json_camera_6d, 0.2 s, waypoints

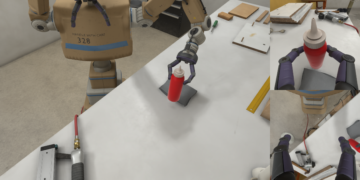R -187 -282 775, 0 69 72, 100 -6 5, 126, tips 0 -74 146, 0 74 147. L 189 -47 808, -43 88 -22, -87 -34 34, 51, tips 0 35 146, 0 -33 146. Camera 1569, 0 -69 -72
{"right": {"position": [-0.187, -0.282, 0.775], "rotation": [-0.076, -0.722, 0.688, 0.997, -0.055, 0.053], "gripper": 0.126, "thumb": [0.000, -0.074, 0.146], "index": [0.000, 0.074, 0.147]}, "left": {"position": [0.189, -0.047, 0.808], "rotation": [-0.226, -0.340, -0.913, -0.874, -0.342, 0.344], "gripper": 0.051, "thumb": [0.000, 0.035, 0.146], "index": [0.000, -0.033, 0.146]}}

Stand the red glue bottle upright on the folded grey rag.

{"right": {"position": [-0.187, -0.282, 0.775], "rotation": [-0.076, -0.721, 0.689, 0.997, -0.056, 0.052], "gripper": 0.126, "thumb": [0.000, -0.074, 0.146], "index": [0.000, 0.074, 0.147]}, "left": {"position": [0.211, -0.082, 0.842], "rotation": [-0.241, -0.337, -0.910, -0.855, -0.370, 0.364], "gripper": 0.037, "thumb": [0.000, 0.012, 0.140], "index": [0.000, 0.001, 0.134]}}
